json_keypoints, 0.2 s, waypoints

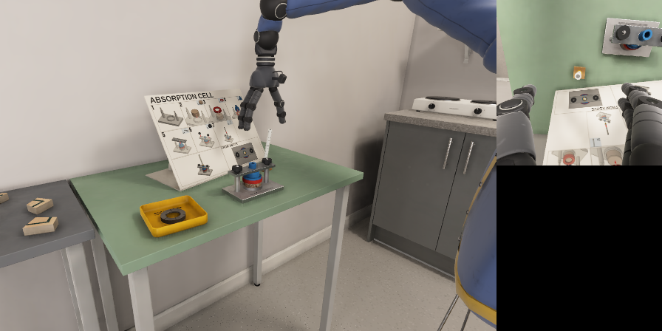R 783 -144 176, 0 0 -100, 17 99 0, 152, tips 0 -89 178, 15 86 179, -15 86 179. Base. Camera 169 646 359, 62 -71 -33, -75 -66 1
{"arm": {"points": [783.5, -143.6, 295.9, 768.7, -228.5, 175.9, 797.7, -58.7, 175.9], "thumb": [0.0, -89.5, 177.6], "index": [15.2, 86.0, 179.2], "middle": [-15.2, 85.8, 179.2]}, "base": [0.0, 0.0, 0.000]}

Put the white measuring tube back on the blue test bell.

{"arm": {"points": [783.0, -143.7, 295.7, 768.2, -228.6, 175.7, 797.2, -58.8, 175.7], "thumb": [0.0, -91.8, 176.8], "index": [15.2, 89.3, 178.2], "middle": [-15.2, 88.6, 178.1]}}
